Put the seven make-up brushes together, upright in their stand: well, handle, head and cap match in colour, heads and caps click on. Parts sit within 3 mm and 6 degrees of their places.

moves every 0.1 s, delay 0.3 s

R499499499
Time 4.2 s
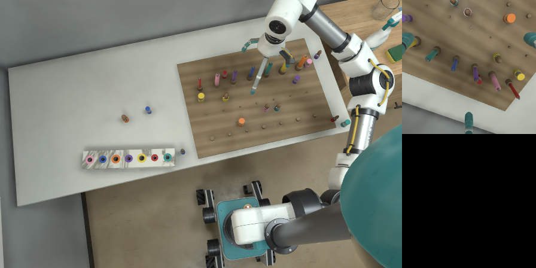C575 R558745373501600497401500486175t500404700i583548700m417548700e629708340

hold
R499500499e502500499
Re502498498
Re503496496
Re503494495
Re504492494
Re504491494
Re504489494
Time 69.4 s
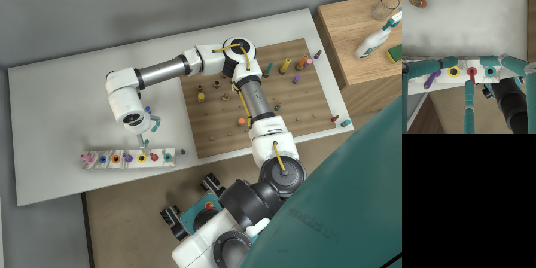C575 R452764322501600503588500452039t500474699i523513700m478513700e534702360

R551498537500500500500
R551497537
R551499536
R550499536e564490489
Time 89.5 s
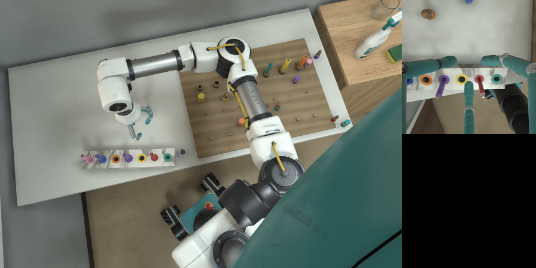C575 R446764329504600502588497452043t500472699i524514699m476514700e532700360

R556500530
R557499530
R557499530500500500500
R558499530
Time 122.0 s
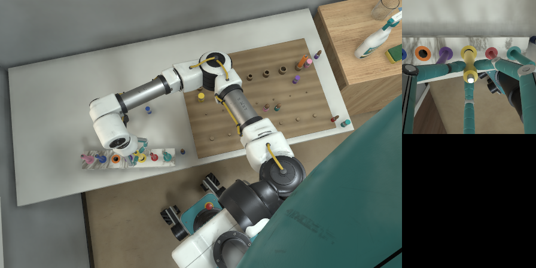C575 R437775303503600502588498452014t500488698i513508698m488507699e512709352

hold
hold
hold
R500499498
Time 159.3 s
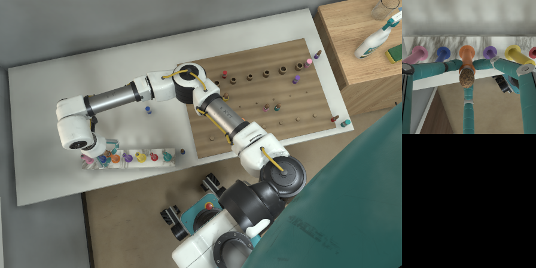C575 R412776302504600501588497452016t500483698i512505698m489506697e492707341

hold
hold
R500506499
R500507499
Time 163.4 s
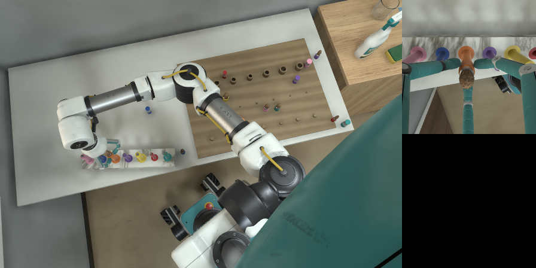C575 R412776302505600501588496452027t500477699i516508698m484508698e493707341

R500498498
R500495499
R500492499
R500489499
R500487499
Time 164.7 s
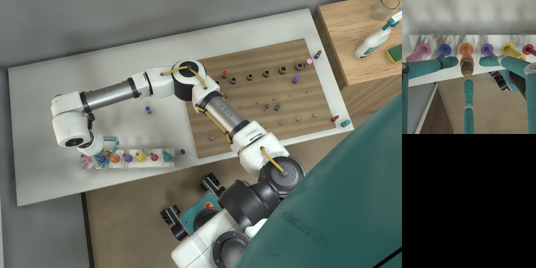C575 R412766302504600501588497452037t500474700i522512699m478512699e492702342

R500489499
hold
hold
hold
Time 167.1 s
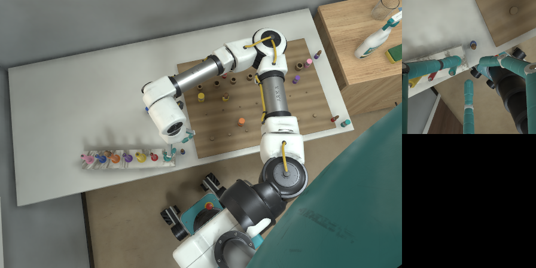C575 R478766311501600501568500427037t500474700i522512699m478512699e551698361

R501535499500503500500
R501525499
R501515498
hold
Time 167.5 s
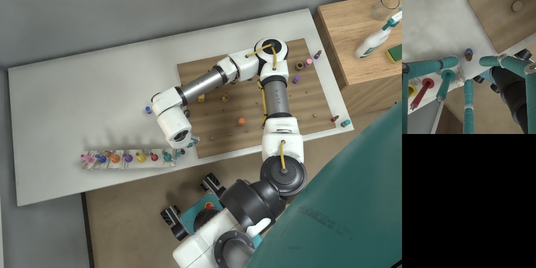C575 R479783311502600502563500422037t500474700i522512699m478512699e554706360

hold
hold
R499501498
R499504498501500500500
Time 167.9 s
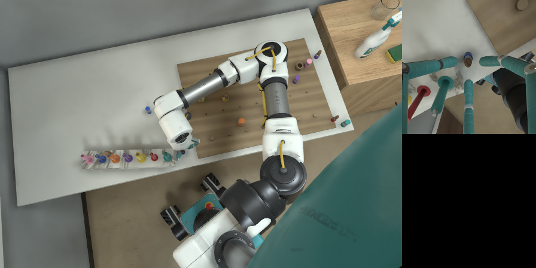C575 R480787311502600502563500422037t500474700i522512699m478512699e554708359

R498508498
R498512498
R498514499
R499514499
R499514499
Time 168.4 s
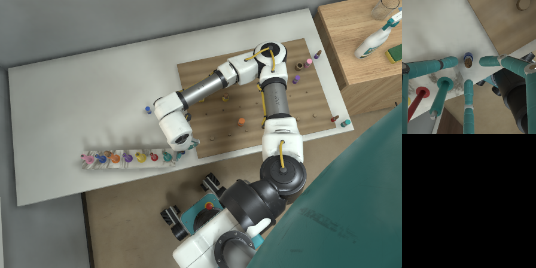C575 R479789311502600502563501422037t500474700i522512699m478512699e554710359

R499514498
R500514498
R500514499t500503500i498499500m502499500
R500514500t500504499i496498499m505498499
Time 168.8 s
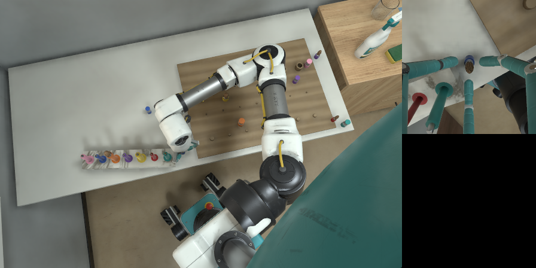C575 R479795311502600502563501422037t500474700i522512699m478512699e554712358

R500514500t500515496i482490494m519490494
R500511499t500502500i498499500m502499500
R500508498t500510497i488493496m512493496
R500505498t500493503i509505504m490506504
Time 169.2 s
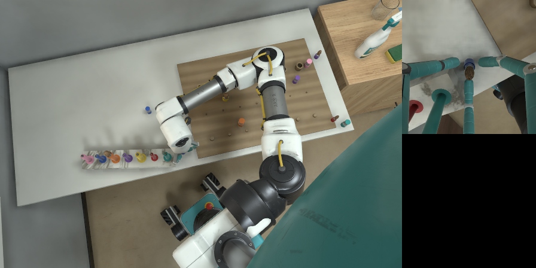C575 R479800311502600502562501422023t500481698i515509698m485509698e554715358

Rt500495502m492504503
Rt500493502i509505503m490506503
Rt500498500i503502500m497501500
Ri499500500m500500499
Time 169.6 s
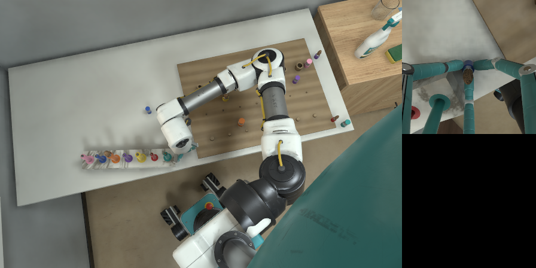C575 R479802311502600502563501422027t500480699i517510699m483510699e554716357

R500499499t500501500
R500499500i499499500m501500500
R500500501
hold
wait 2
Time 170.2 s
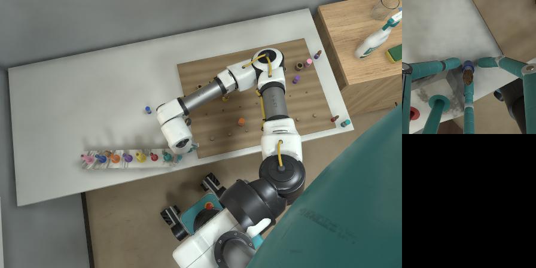C575 R479802311502600502563501422031t500478700i519511700m481511699e554716357

Rt500505500i496498500m504498500
hold
Rt500505500i496498500m504497500
Rt500505500i496498500m504497500
Ri496498500m504497500
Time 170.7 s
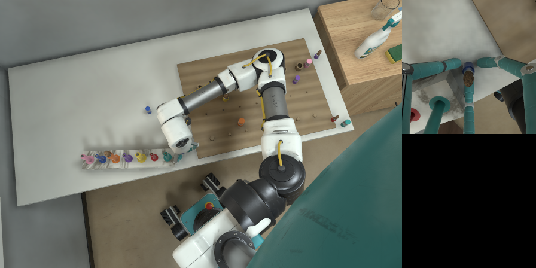C575 R479803311502600502563501422024t500482700i516509699m484510699e555716357

Rt500504499i495497499m505497499
Rt500513495i484491493m516491493
Rt500521491i474485487m525486487
Rt500518493i477487489m523487489
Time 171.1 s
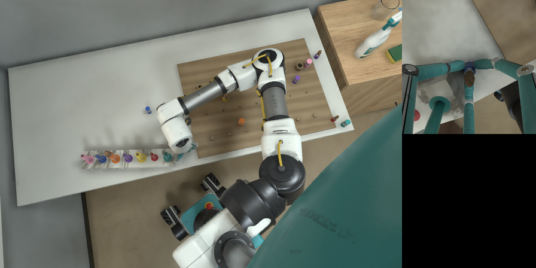C575 R479803311502600502563501422016t500486700i513507700m487507700e555716357

Rt500516494
Rt500518493i475484488m524487489
Ri474484488m525486489
Ri474484487
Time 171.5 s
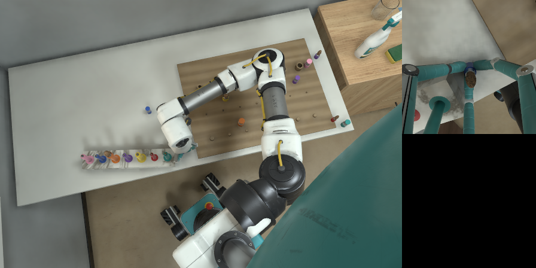C575 R479803311502600502563501422012t500489698i511507699m489506698e555716357

hold
R499498499
R499496499
R499493498m524488489
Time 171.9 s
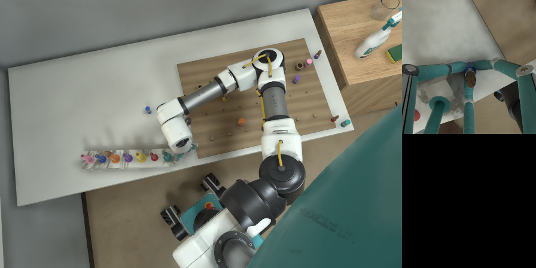C575 R479803311502600502563501422011t500489698i511507699m489506698e555716357

R500489498
R500486498e501491503
R500482499
R499479499
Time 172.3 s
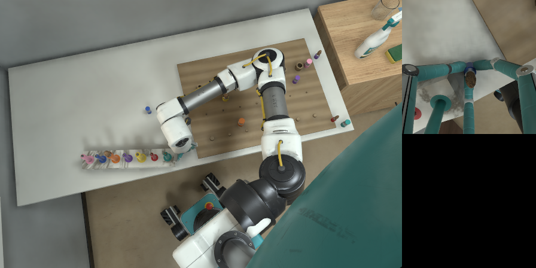C575 R479801311502600502563501422011t500489698i511507699m489506698e554715358

R499476498
R499474499
R500475499
R500473499
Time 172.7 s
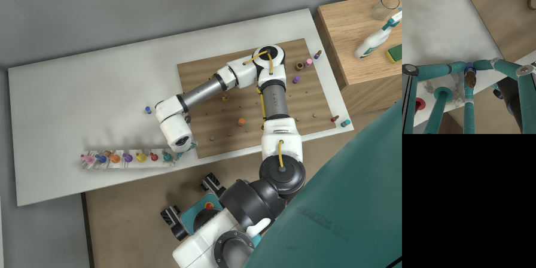C575 R479794311501600502563501422011t500489698i511507699m489506698e554712359

R500467499
R500457499
R500446498
R499440498e496469505
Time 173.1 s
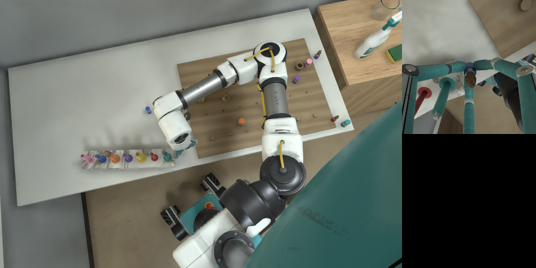C575 R479785311501600502562501422011t500489698i511507699m489506698e554708360

R495438498500499499500
R484446496500497499500
R468458494500494499500
R452473492500492500500t500517494m525488489
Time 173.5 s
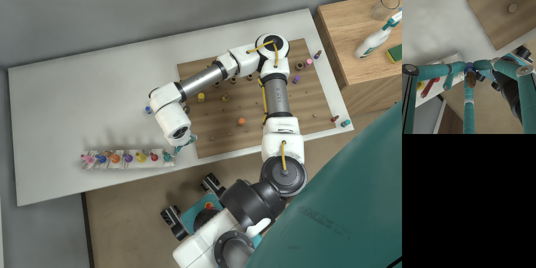C575 R478766312501600503563501422011t500489698i511507699m489506698e551698361

R441487491500491500500
R436494490500491500500
R435498490500491500500
R435498490500491501500
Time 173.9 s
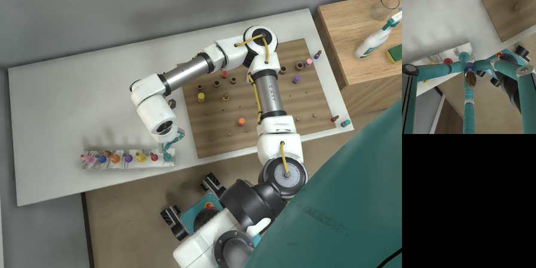C575 R464755310502600502569501427011t500489698i512507699m490506698e536693361

R435499490500491501500
R436499491500490501500
R438500491501490501500
R439499491501491501500
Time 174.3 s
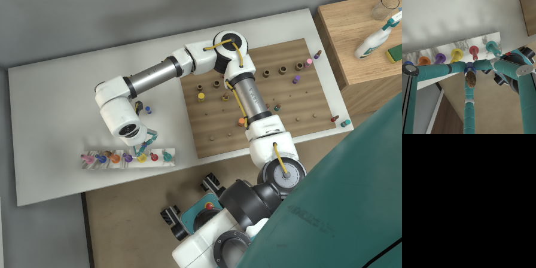C575 R442755307502600502576500435011t500489698i512507699m490507698e516692356

R438498490501491502500
R436499490500491502500
R436502491500491501500
R446510492500493501500t500516494i474485487m523488489
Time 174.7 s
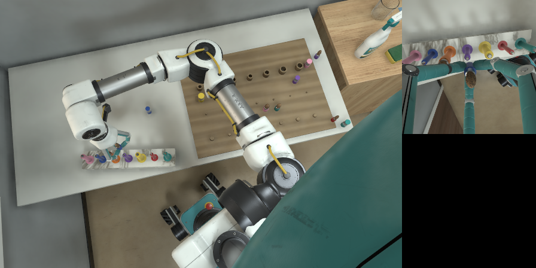C575 R420755305502600502583500444011t500489698i512507699m490507698e499691348

R462522493
R480529495
R493529498t500517494i473484486m524488489
R499521499
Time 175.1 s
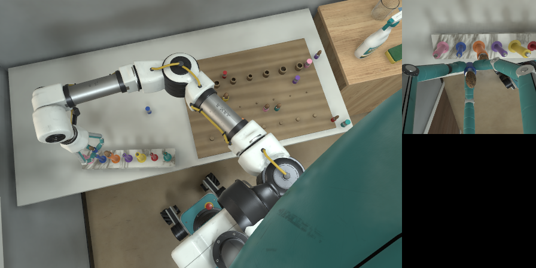C575 R401758302502600502588499452011t500489698i512507699m490506698e485691337

Ri472484486m525487489
hold
hold
Ri473485487
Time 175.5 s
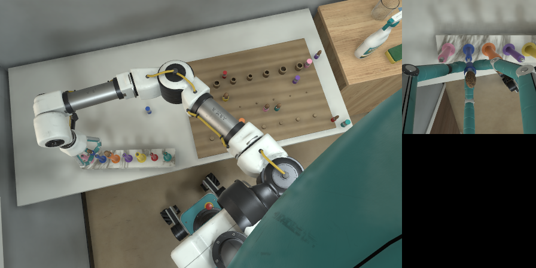C575 R399766302501600502588500452011t500489698i511507699m490506698e484695336

hold
R500500499t500516494m524488489
R499502499500500499500
R498504499501500498500
R497507498
R497509498501500498500i472484486
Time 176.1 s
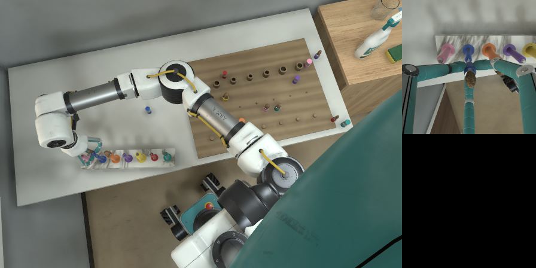C575 R399766302501600502588501452011t500489698i511507699m490506698e484695336

R498510498
R499509499
R500508499
R500505499
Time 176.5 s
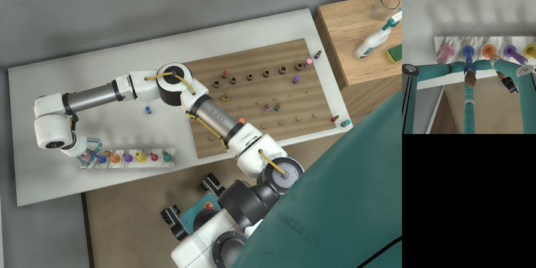C575 R398769302503600503588499452011t500489698i511507699m490506698e482696334

hold
hold
hold
R500500497
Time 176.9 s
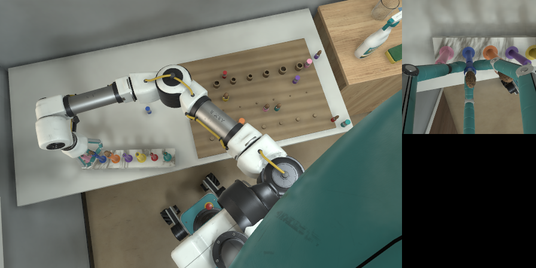C575 R398772302503600503588499452011t500489698i511507699m490506698e482698334

R501501497
hold
hold
hold
hold
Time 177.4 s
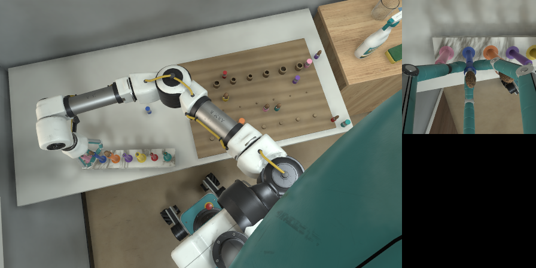C575 R398772302503600503588499452011t500489698i511507699m490506698e482698334

R500500498
hold
R500501498
R500501498
R500502499
R500502499
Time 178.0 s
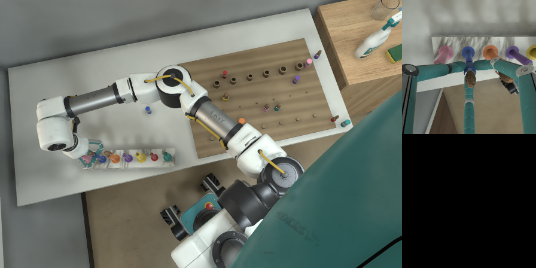C575 R398773302503600503588499452011t500489698i511507699m490506698e482698334

R499503499
R499503499
R500503498
R500504498
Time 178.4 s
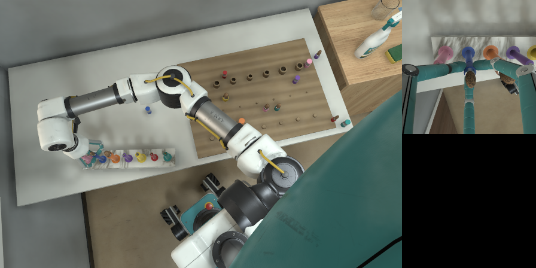C575 R398774302503600503588499452011t500489698i511507699m490506698e482698334

R500504499
R500505499
R500506499
R500507499t501517494i471484485m525488489
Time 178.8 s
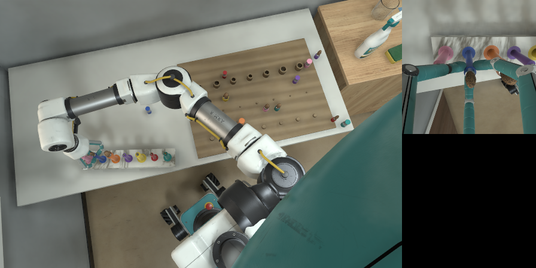C575 R398775302503600503588499452011t500489698i511507699m490506698e482699334

R500507499
R500508499t501517494m526487489
R500508499
R500507499
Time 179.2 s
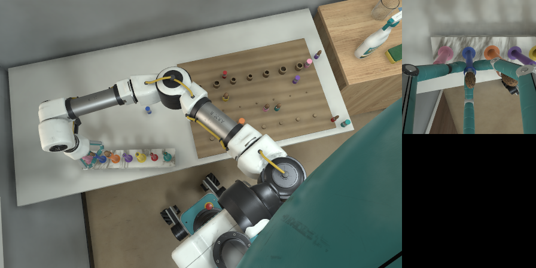C575 R398776302503600503588499452011t500489698i511507698m490506698e482699334

hold
Rt501518494i470483485m527488488
Rt501518494
Rt501518493i470483484
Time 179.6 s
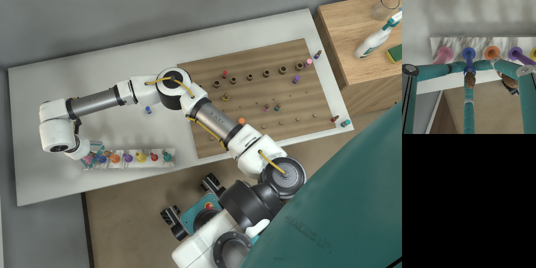C575 R398776302503600503588499452011t500489698i511507698m490506698e482700334

Rt501518494
hold
Rt501519493i469482484m529487487
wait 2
R501504499
R501501499
R500499499
R500496499
R500494498
R501492498
R501491499
R501492500
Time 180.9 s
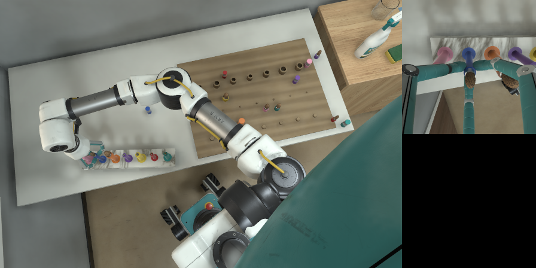C575 R398776302503600503588498452011t500489698i511507698m490506698e482699334

hold
R500497499
hold
hold
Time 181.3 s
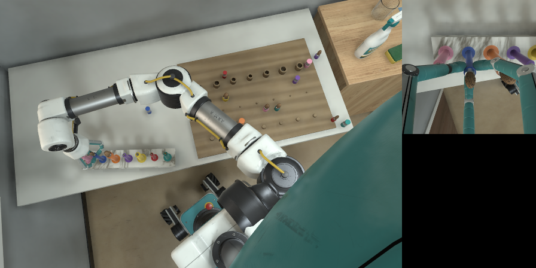C575 R398773302503600503588499452011t500489698i511507698m490506698e482698334

R500501498
R500502499t501519493m528488487
R500504499
R500505499
R500506499
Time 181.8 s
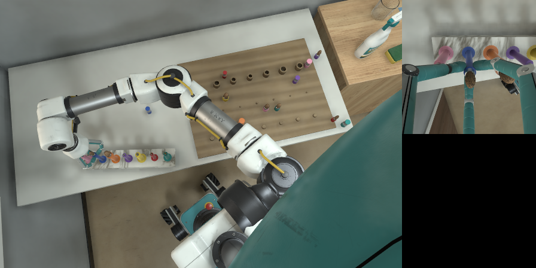C575 R398773302503600503588499452011t500489698i511507698m490506698e482698334

R500505499
R500503499
R500502499
hold
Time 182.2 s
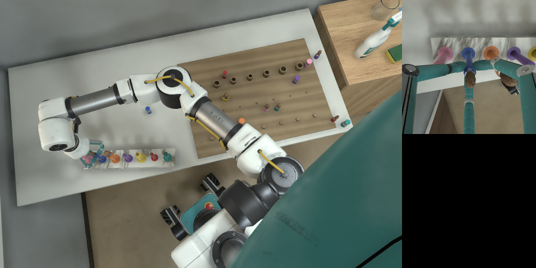C575 R398775302503600503588499452011t500489698i511507698m490506698e482699334

hold
hold
Rt501510497i484490493m515494495
Rt500499500i500500501m500500501
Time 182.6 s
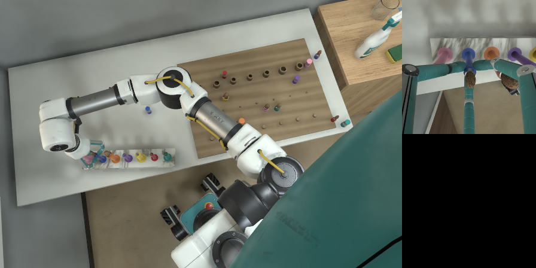C575 R398776302503600503588499452012t500489698i512507698m490506698e482700334

Ri501500500m499500500
Rt500498500i501501500m499501500
Rt500499500i501501499m499501499
R499500498t500498500i501501500m498501500
Rt500492500i506504500m493504500
Rt500492501i506503501m494504501
Rt500493501m495503501
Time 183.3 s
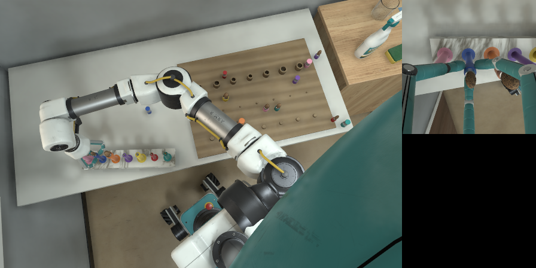C575 R398776302503600503588499452017t500486698i514508698m487507698e482700334

hold
R501498499
R501495499
R501492499m499500500
R500489498
